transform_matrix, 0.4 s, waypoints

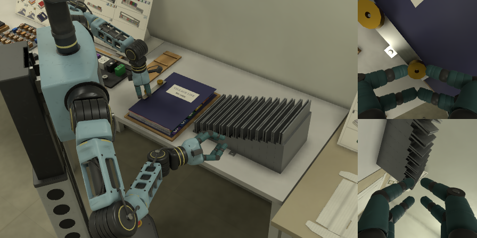R 442 -181 170, 96 23 -14, -5 65 76, 9, tips 19 -13 131, 19 13 131, -19 13 131, -19 -13 131. L 278 291 48, 0 0 -100, -3 -100 0, 19, tips 19 17 108, 19 -18 109, -19 -8 104, -19 7 104. Base. Camera 105 -1153 1211, 16 72 -67, 96 -27 -7
right matrix: -0.266 -0.047 0.963 0.442 0.727 0.646 0.233 -0.181 -0.633 0.761 -0.138 0.170; gripper: 0.009; thumb: 0.019 -0.013 0.131; index: 0.019 0.013 0.131; middle: -0.019 0.013 0.131; ring: -0.019 -0.013 0.131
left matrix: 1.000 -0.027 -0.003 0.278 -0.027 -1.000 0.002 0.291 -0.003 -0.002 -1.000 0.048; gripper: 0.019; thumb: 0.019 0.017 0.108; index: 0.019 -0.018 0.109; middle: -0.019 -0.008 0.104; ring: -0.019 0.007 0.104
base: 0.000 0.000 0.000

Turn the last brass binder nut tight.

right matrix: -0.266 -0.047 0.963 0.442 0.727 0.646 0.233 -0.181 -0.633 0.762 -0.138 0.170; gripper: 0.008; thumb: 0.019 -0.012 0.131; index: 0.019 0.012 0.131; ring: -0.019 -0.012 0.131
left matrix: 0.465 -0.885 -0.002 0.289 -0.885 -0.465 -0.002 0.306 0.001 0.003 -1.000 0.048; gripper: 0.004; thumb: 0.019 0.012 0.106; index: 0.019 -0.011 0.105; middle: -0.019 -0.011 0.106; ring: -0.019 0.011 0.106
